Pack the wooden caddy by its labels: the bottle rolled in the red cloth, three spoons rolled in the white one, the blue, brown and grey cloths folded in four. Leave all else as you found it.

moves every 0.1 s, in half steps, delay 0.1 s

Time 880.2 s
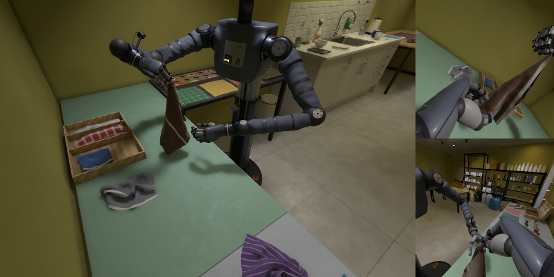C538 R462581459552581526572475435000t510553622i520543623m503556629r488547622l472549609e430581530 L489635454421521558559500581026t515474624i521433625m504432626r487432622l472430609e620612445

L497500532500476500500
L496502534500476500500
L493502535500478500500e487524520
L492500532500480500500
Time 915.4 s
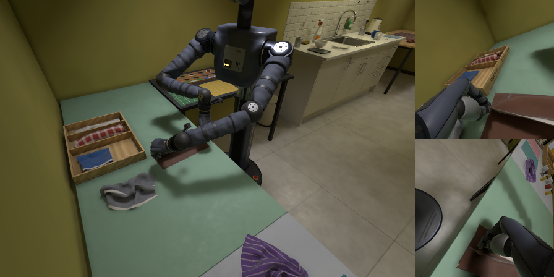C538 R498666477468592523543536417000t510553622i520543623m503556629r488547622l472549609e441612536 L446665438481593531593527475000t514459625i520450625m505453625r487453621l472451609e548606440

R511516483504500502500 L510520480501500503500
R511516483 L511520483502500501500
R510514485 L510518485502500501500
R506512488499498502500 L508514484
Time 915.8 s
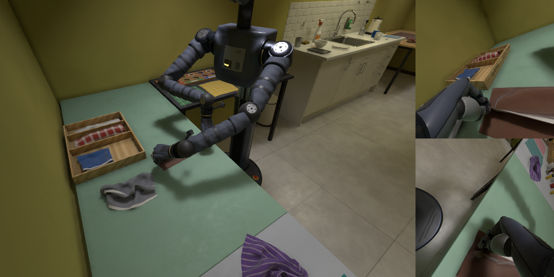C538 R500670474467591526542538418000t510553622i520543623m503556629r488547622l472549609e444613532 L448670435480592533592529475000t514459625i520450625m505453625r487453621l472451609e547608442

R505508491 L506510489
R504506493502500501500 L504508493
L504504497502500501500
hold
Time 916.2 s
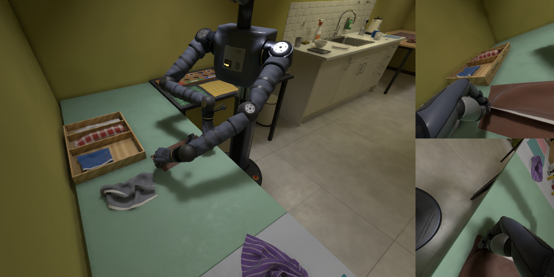C538 R501671472466590526542539418000t510553622i520543623m503556629r488547622l472549609e446614530 L449672432479592533592530475000t514459625i520450625m505453625r487453621l472451609e545608443

hold
L500500500
hold
hold
L502500496500498500500
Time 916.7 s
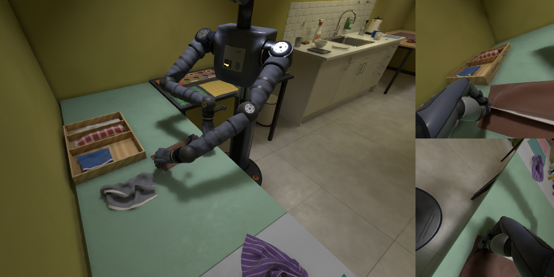C538 R501671472466590526542539418000t510553622i520543623m503556629r488547622l472549609e446614530 L450672432479592533592530475000t514459625i520450625m505453625r487453621l472451609e545608443

R499500502500498500500 L504500493500496500500
R499500502500496500500 L507500490500494500500
R499500502500494500500 L508500489500494500500
R499500502500494500500 L509502487500494500500
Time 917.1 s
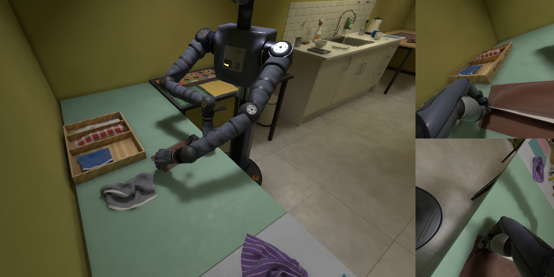C538 R501671472465590525545539420000t510553622i520543623m503556629r488547622l472549609e445613531 L451672430477592532593530479000t514459625i520450625m505453625r487453621l472451609e548609441

R497500501500496500500 L508502489500494500500
R497500501500496500500 L507500490500494500500
R499500502500496500500 L506500492
R499500502 L505500494500498500500
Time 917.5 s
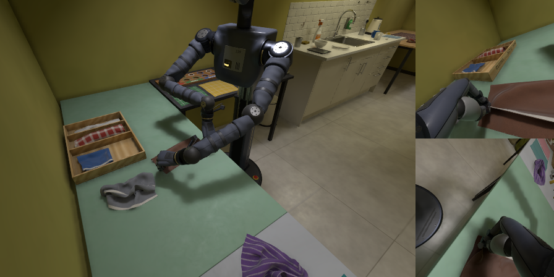C538 R501672472465590524547539421000t510553622i520543623m503556629r488547622l472549609e445613531 L453672428476592531594530482000t514458625i520450625m505453625r487453621l472451609e551610440

R499500502500498500500 L504500497500498500500
L501500498e504494493
hold
hold
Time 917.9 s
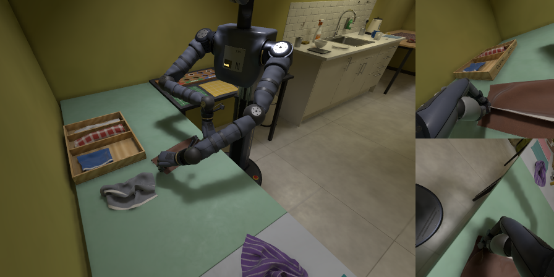C538 R500672472464590524548539421000t510553622i520543623m503556629r488547622l472549609e444613531 L453672427476592531594530483000t514458625i520450625m505453625r487453621l472451609e552609439

hold
hold
R496496503498500499500 L499494502498498499500
R490490506496498498500 L496486503
R486482509496496498500 L491480504496498500500
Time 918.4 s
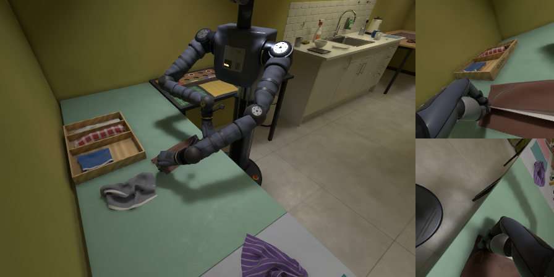C538 R499671473465591522548538421000t510553622i520543623m503556629r488547622l472549609e443612532 L453671427476592530594529484000t514458625i520450625m505453625r487453621l472451609e553608438

R483478511496496498500 L487476507494498499500
R480478512495496497500 L487472507494498499500
R482478513495496497500 L487472507494498499500
R484478514494496499500 L488474510494498499500
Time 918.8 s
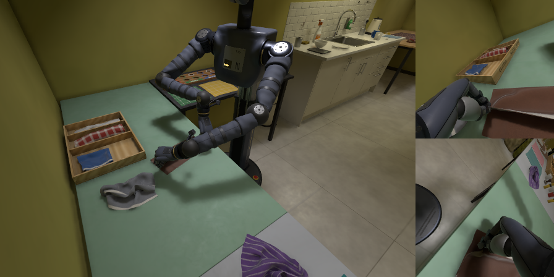C538 R495666475466592518552534421000t510553622i520543623m503556629r488547622l472549609e438610537 L450665429477594525595528484000t514458625i520450625m505453625r487453621l472451609e555606435

R484480514494496499500 L488474510494498499500
R481480515495496497500 L488474510495498497500
R481480515494498495500 L487476511493498496500
R484480514492498494500 L485476512492498494500
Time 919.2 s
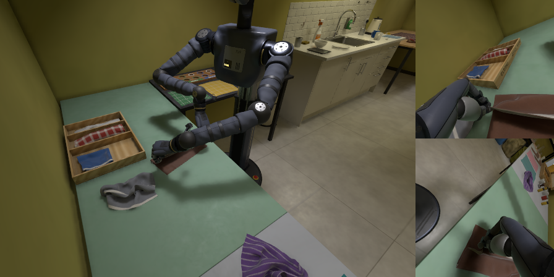C538 R491661479468594511555528421000t510553622i520543623m503556629r488547622l472549609e433607544 L447660431479596519596524484000t514458625i520450625m505453625r487453621l472451609e555601433

R483480516493500492500 L484476514493500492500
R483482516493500492500 L483474516493500492500
R483482516493500492500 L484476514493500492500
R484482517493500492500 L483476516490500493500
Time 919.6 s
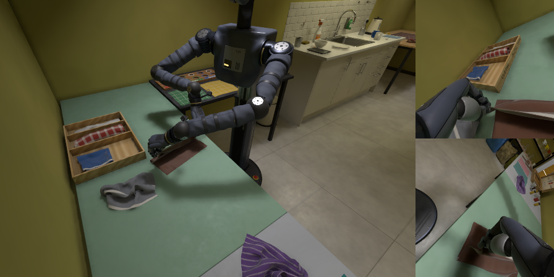C538 R487657482474596505556520420000t510553622i520543623m503556629r488547622l472549609e429605553 L443654434485598514597517483000t514458625i520450625m505453625r487453621l472451609e550595431

R484482517493500492500 L484476518491500491500e476462499
R482482518493500492500 L484476518491500491500e470460500
R481482519491500491500 L482478518491500491500
R478480520490500488500 L478478520489500490500
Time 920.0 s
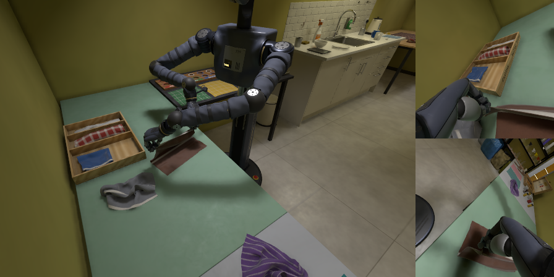C538 R484653486481598499557511419000t510553622i520543623m503556629r488547622l472549609e426601563 L440649438492599507598509482000t514458625i520450625m505453625r487453621l472451609e545587432

R477480522489500487500 L479476518489500487500
R482484518489500490500 L484480514489500490500
R491492509495500493500 L491490509494500495500
R503500495504500502500 L505500496502500501500
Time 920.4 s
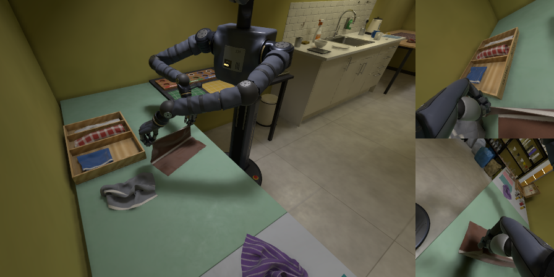C538 R481650489487599493558502418000t510553622i520543623m503556629r488547622l472549609e424597574 L437646441498600501598502482000t514458625i520450625m505453625r487453621l472451609e539581434

R515506485509500509500e502506454 L518506482509500509500
R523510478511500513500 L527512474511500513500
R526512475511500513500 L528514472511500513500
R525512479511500513500 L525514477511500513500
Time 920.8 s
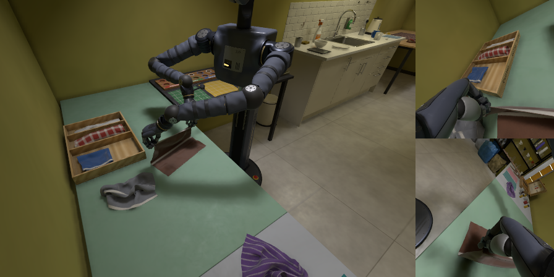C538 R485652484478598502557514419000t510553622i520543623m503556629r488547622l472549609e425600561 L442649435489599510598513483000t514458625i520450625m505453625r487453621l472451609e546587431

R520514483510500512500 L524514481511500510500
R520516483509500509500 L521518482509500509500
R517516484509500509500 L518520482509500509500
R516516486507500508500 L517518484507500508500
